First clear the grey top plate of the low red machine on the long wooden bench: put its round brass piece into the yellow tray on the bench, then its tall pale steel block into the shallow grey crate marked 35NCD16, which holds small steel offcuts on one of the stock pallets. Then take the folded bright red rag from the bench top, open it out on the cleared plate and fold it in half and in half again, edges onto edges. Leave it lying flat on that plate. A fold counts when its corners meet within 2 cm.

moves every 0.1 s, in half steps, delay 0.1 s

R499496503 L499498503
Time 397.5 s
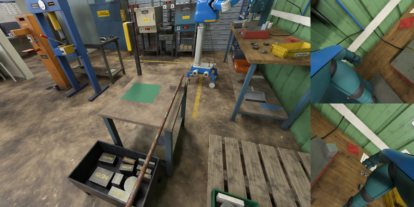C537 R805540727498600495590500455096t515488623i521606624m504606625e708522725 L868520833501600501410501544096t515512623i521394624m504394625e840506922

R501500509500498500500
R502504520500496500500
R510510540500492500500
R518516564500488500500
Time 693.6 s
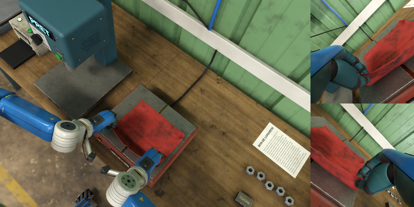C563 R514722306518598512562479576000t516542622i521553625m504554624e536667214 L472717340513598518439522424000t515458623i521445625m504446623e372677345

R513474518491500508500 L516476515491500508500
R515476517491500508500 L516474515491500508500
R515478520491500508500 L516476518491500508500
R518480519491500508500 L516480518490500510500
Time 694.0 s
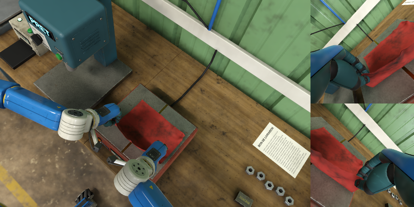C563 R517717310512599506563488577000t516542622i521553625m504554624e538662217 L475713344507599511438513423000t515458623i521445625m504446623e376673348

R517482521490500510500 L518482519488500508500
R519482521490500510500 L518482519488500508500
R519484521488500508500 L518484522490500510500
R519486521488500508500 L518488522490500510500e528478510
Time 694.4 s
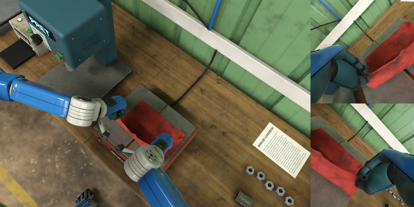C563 R521714314506600498563498577000t516542622i521553625m504554624e539658221 L479710348501600503437503422000t515458623i521445625m504446623e381670350

R518490522491500508500 L518490522491500508500
R520492523491500508500 L520492523491500508500
R519498521491500508500 L519498521491500508500
R519500521491500508500 L519500521491500508500
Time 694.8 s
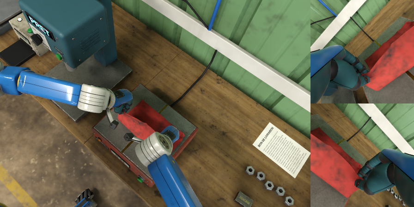C563 R524713318500600491563507577000t516542622i521553625m504554624e539655226 L483709353494600497437493422000t515458623i521445625m504446623e386666352

R519504521491500508500 L518504522492500507500
R519506521492500507500e493492528 L518504522491500505500
R519508521492500507500 L517510521491500505500
R516512518492500507500 L517510521492500507500
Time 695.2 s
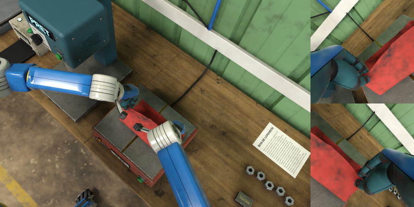C563 R529714323494599484562516577000t516542622i521553625m504554624e538654231 L487710358489599490438485423000t515458623i521445625m504446623e392665351

R515514517492500507500 L518514519493500505500
R516514518 L516514518496500505500
R516516518498500503500 L515516517496500505500
R516518515498500503500 L515516517496500505500
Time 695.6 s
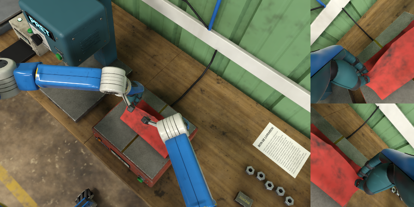C563 R532717326490597479561522576000t516542622i521553625m504554624e536654236 L491713362484598485439478424000t515458623i521445625m504446623e397664351

R513520516495500503500 L513518516496500502500
R513520516495500503500 L514520514496500502500
R512520514 L513520516498500503500
R513520513498500503500 L512520514498500503500
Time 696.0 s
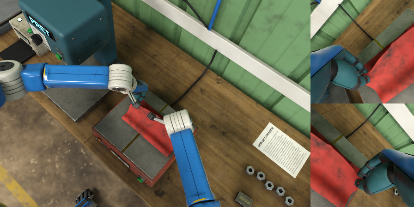C563 R535722330487596476561527575000t516542622i521554625m504554624e533656240 L494718365482597482439474425000t515458623i521445625m504446623e402665349

R511522512498500503500 L510522513498498503500
R510522513498500503500 L511524512496500502500
R508518509 L508520509
R505512507497500500500 L505512507499500502500
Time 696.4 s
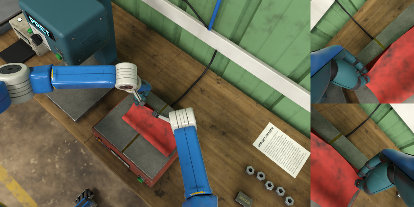C563 R538727333485595474560530574000t516542622i521554625m504554624e530657244 L496723369479596479440471425000t515458623i521445625m504446623e407665347

R502506501 L500504503
L500500500
hold
hold
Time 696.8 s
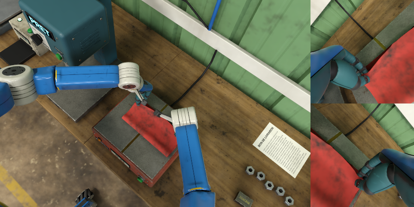C563 R538729334485595473560531574000t516542622i521554625m504554624e529658246 L497725370479595478440470426000t515458623i521445625m504446623e409665346

hold
R500498500 L498498499
L500500500
R500500503499500502500 L502502501499500502500
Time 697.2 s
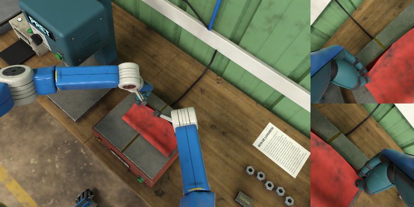C563 R539729334485595473560531574000t516542622i521554625m504554624e529658246 L497725370479595479440470425000t515458623i521445625m504446623e409665346

R502502504 L500504503
R505504504499500502500 L502506504497500500500
R506504505499500502500 L503508505497500500500
R505502507498500503500 L506506505499500502500
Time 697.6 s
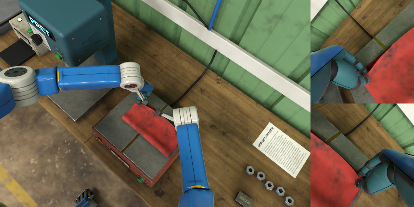C563 R540731335484595472560532574000t516542622i521554625m504554624e528658248 L498727371478595477441468426000t515458623i521445625m504446623e410666345

R503502505 L505506504499500502500
R503502502 L502504501499500502500
L500502500
R498498499
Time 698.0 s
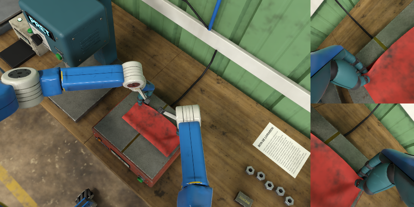C563 R541732336482594471559534573000t516542622i521554625m504554624e526659250 L499729372477594476441467426000t515458623i521445625m504446623e413665344

L498496499500500500500
hold
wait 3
Rt501504499i499495498 Lt501494498i500506498m500499501
R498496499t500496501i500502500m500505501 Lt500502500i500499499m500494501
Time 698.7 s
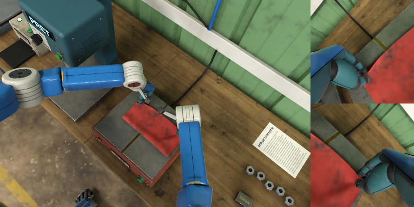C563 R541732336482594471559534573000t516542622i521554625m504554624e526659251 L499729372477594476441466426000t515458623i521445625m504446623e413665344

Rt500488502i500510500m500510501 L498496499t500512501i500492500m500490502
Rt500486502i500512500m500511501 Lt500515501i500490500m500489501
R500496497t500489501 Li500491501
hold
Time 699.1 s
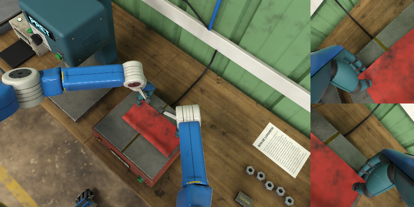C563 R541732336482594471559534573018t515531624i521564625m504564625e526659251 L499728372477594476441466426018t515469624i521436625m504435625e414665344

hold
hold
R498496499 L498496499
R500494500 L500494500
R499492502 L500494500
